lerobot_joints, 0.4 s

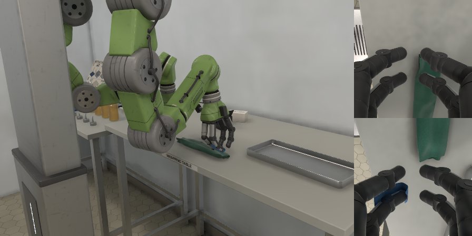R joints -17 -14 21 114 102 157 125, 392 -143 944, 11 -14 -98, 99 0 11, 16, tips 18 -16 146, 18 16 147, -18 16 146, -18 -16 147. L joints -17 -32 52 92 122 138 -37, 394 126 944, 11 6 -99, 99 0 11, 16, tips 18 16 147, 18 -16 147, -18 -16 146, -18 16 146. Torso joints 810. Base. Camera -327 -847 1321, 59 76 -27, 78 -62 -4
{"right_j1.pos": -17.4, "right_j2.pos": -13.9, "right_j3.pos": 20.5, "right_j4.pos": 113.5, "right_j5.pos": 102.1, "right_j6.pos": 156.7, "right_j7.pos": 125.2, "right_grip.pos": 13, "right_thumb_x.pos": 18.4, "right_thumb_y.pos": -16.3, "right_thumb_z.pos": 146.3, "right_index_x.pos": 18.4, "right_index_y.pos": 16.0, "right_index_z.pos": 146.9, "right_middle_x.pos": -18.4, "right_middle_y.pos": 16.2, "right_middle_z.pos": 146.4, "right_ring_x.pos": -18.4, "right_ring_y.pos": -15.7, "right_ring_z.pos": 147.3, "left_j1.pos": -16.9, "left_j2.pos": -31.9, "left_j3.pos": 52.5, "left_j4.pos": 92.4, "left_j5.pos": 122.0, "left_j6.pos": 138.1, "left_j7.pos": -37.3, "left_grip.pos": 12, "left_thumb_x.pos": 18.3, "left_thumb_y.pos": 16.1, "left_thumb_z.pos": 146.6, "left_index_x.pos": 18.4, "left_index_y.pos": -15.6, "left_index_z.pos": 146.5, "left_middle_x.pos": -18.4, "left_middle_y.pos": -15.5, "left_middle_z.pos": 146.2, "left_ring_x.pos": -18.4, "left_ring_y.pos": 16.2, "left_ring_z.pos": 146.0, "t1.pos": 810.2, "forward.pos": 0.0, "left.pos": 0.0, "turn_left.pos": 0.0}

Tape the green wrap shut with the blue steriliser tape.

{"right_j1.pos": -17.4, "right_j2.pos": -13.9, "right_j3.pos": 21.3, "right_j4.pos": 113.8, "right_j5.pos": 99.0, "right_j6.pos": 160.0, "right_j7.pos": 122.0, "right_grip.pos": 13, "right_thumb_x.pos": 18.3, "right_thumb_y.pos": -16.4, "right_thumb_z.pos": 146.8, "right_index_x.pos": 18.4, "right_index_y.pos": 16.3, "right_index_z.pos": 147.1, "right_middle_x.pos": -18.4, "right_middle_y.pos": 17.0, "right_middle_z.pos": 146.8, "right_ring_x.pos": -18.4, "right_ring_y.pos": -16.6, "right_ring_z.pos": 146.4, "left_j1.pos": -17.2, "left_j2.pos": -32.7, "left_j3.pos": 53.2, "left_j4.pos": 94.1, "left_j5.pos": 120.5, "left_j6.pos": 139.7, "left_j7.pos": -38.3, "left_grip.pos": 16, "left_thumb_x.pos": 18.3, "left_thumb_y.pos": 18.1, "left_thumb_z.pos": 146.6, "left_index_x.pos": 18.4, "left_index_y.pos": -18.6, "left_index_z.pos": 146.5, "left_middle_x.pos": -18.4, "left_middle_y.pos": -18.5, "left_middle_z.pos": 146.2, "left_ring_x.pos": -18.4, "left_ring_y.pos": 18.2, "left_ring_z.pos": 146.0, "t1.pos": 804.3, "forward.pos": -0.1, "left.pos": 0.0, "turn_left.pos": 0.0}
